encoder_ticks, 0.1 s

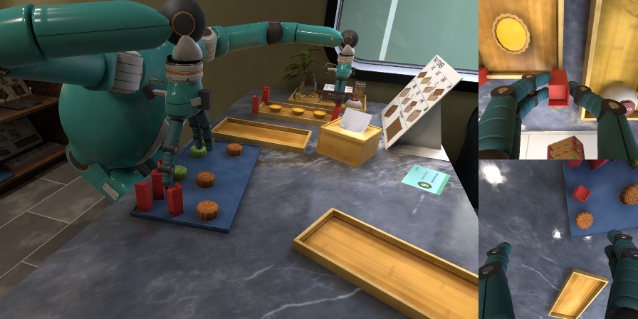R joints 116 121 -68 121 -68 96 120, 382 -419 187, 0 0 -100, 0 100 0, 126, tips 0 -75 146, 12 74 147, -12 74 147. L joints 107 84 -73 61 -82 88 89, 602 507 75, 1 0 -100, 6 100 0, 19, tips 0 19 145, 12 -18 146, -12 -17 147. Torso joints 284. Base. Camera 644 -911 472, -28 84 -46, 94 33 4
3370,3419,1274,3420,1277,3137,3414,126,0,-75,146,12,74,147,-12,74,147,3265,3005,1214,2745,1117,3044,3064,19,0,19,145,12,-18,146,-12,-17,147,284,0,0,2048

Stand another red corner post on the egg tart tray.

3370,3419,1274,3420,1277,3137,3414,126,0,-75,146,12,74,147,-12,74,147,3259,3004,1213,2746,1118,3037,3065,4,0,8,141,12,-9,144,-12,-8,144,284,0,0,2048
